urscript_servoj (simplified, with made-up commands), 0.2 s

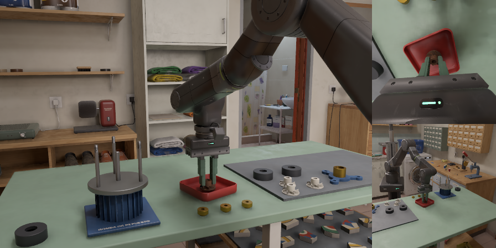R joints -33 59 51 0 70 12, 656 303 33, 0 0 -100, -35 94 0, 20. Torso joints 430. Camera -165 350 318, 99 1 -16, 1 -100 -1
servoj([-0.5679, 1.0247, 0.8905, -0.0005, 1.2257, 0.2106])
rq_move(208)
set_torso([0.430])

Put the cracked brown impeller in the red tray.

servoj([-0.5677, 1.0282, 0.8930, -0.0005, 1.2200, 0.2106])
rq_move(217)
